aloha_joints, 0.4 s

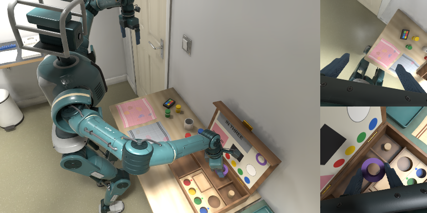R joints 104 58 -124 78 -96 55 -129, 575 -461 127, 34 -17 -92, -45 -89 0, 48. L joints 146 59 -110 111 -54 106 -98, 342 269 412, 1 0 -100, 50 -87 0, 110. Torso joints 406. Base. Camera 193 -824 944, 20 69 -70, 96 -28 0
[2.542, 1.028, -1.919, 1.939, -0.941, 1.856, -1.704, 1.00, 1.819, 1.015, -2.156, 1.366, -1.679, 0.965, -2.246, 0.44, 0.406, 0.000, 0.000, 0.000]

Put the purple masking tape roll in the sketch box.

[2.542, 1.029, -1.919, 1.939, -0.942, 1.857, -1.704, 1.00, 1.639, 0.934, -2.095, 0.991, -1.529, 0.868, -2.481, 0.34, 0.406, 0.000, 0.000, 0.000]
